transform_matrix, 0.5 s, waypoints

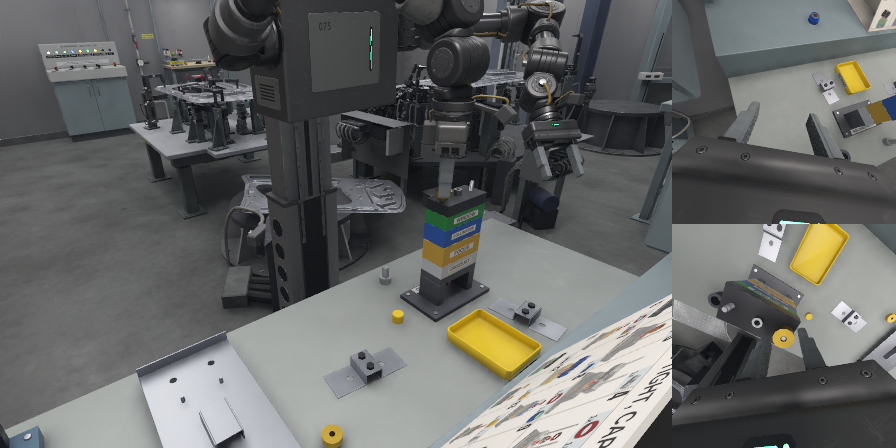R 531 -115 259, 0 0 -100, 64 -76 0, 38. L 582 235 218, 62 -36 -70, -50 -86 0, 66. Base. Camera 953 -681 528, -71 54 -45, 61 79 -2
right matrix: 0.764 0.645 -0.001 0.531 0.645 -0.764 0.000 -0.115 -0.001 -0.001 -1.000 0.259; gripper: 0.038
left matrix: 0.607 -0.503 0.615 0.582 -0.353 -0.865 -0.358 0.235 0.712 0.000 -0.702 0.218; gripper: 0.066
base: 0.000 0.000 0.000

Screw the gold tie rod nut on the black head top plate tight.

right matrix: -0.263 0.965 -0.001 0.531 0.965 0.263 0.001 -0.115 0.001 -0.001 -1.000 0.259
left matrix: 0.606 -0.504 0.615 0.582 -0.354 -0.864 -0.359 0.235 0.712 0.000 -0.702 0.218
